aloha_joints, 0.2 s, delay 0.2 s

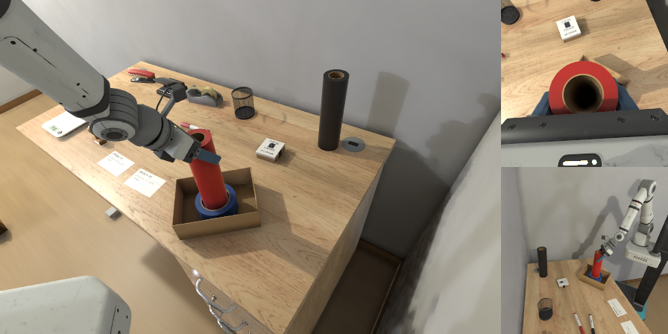R joints -70 31 125 -109 22 -40, 317 479 951, 50 35 -79, 57 -82 0, 68. Torso joints 555. Camera 404 -9 1369, 2 70 -71, 98 -14 -11
[-1.222, 0.538, 2.173, -1.906, 0.381, -0.700, 0.61, 0.555]

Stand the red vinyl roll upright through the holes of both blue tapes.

[-1.223, 0.558, 2.176, -1.957, 0.389, -0.644, 0.52, 0.555]
